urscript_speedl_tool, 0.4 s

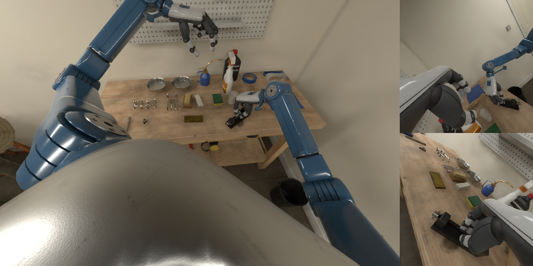R 250 637 586, 0 100 0, -63 0 78, 2, tips 21 54 176, 33 77 178, 9 78 177, -15 61 79, -31 60 72. L 19 300 689, 41 91 -3, -91 41 6, 54, tips 21 -28 177, 34 -104 178, 9 -104 178, -14 -57 94, -30 -55 84. Camera 1558, 0 82 57, 100 0 0

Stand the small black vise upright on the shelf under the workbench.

speedl(in_tool([-0.002, 0.004, -0.033, 0.00, 0.00, 0.00]), a=5) # right
rq_move(255) # right
set_thumb([0.000, 0.000, 0.000]) # right
set_index([0.000, 0.000, 0.000]) # right
set_middle([0.000, 0.000, 0.000]) # right
set_ring([0.000, 0.000, 0.000]) # right
set_little([0.000, 0.000, 0.000]) # right
speedl(in_tool([-0.002, 0.001, 0.001, 0.00, 0.00, 0.00]), a=5) # left
rq_move(153) # left
set_thumb([0.000, 0.000, 0.000]) # left
set_index([0.000, 0.000, 0.000]) # left
set_middle([0.000, 0.000, 0.000]) # left
set_ring([0.000, 0.000, 0.000]) # left
set_little([0.000, 0.000, 0.000]) # left
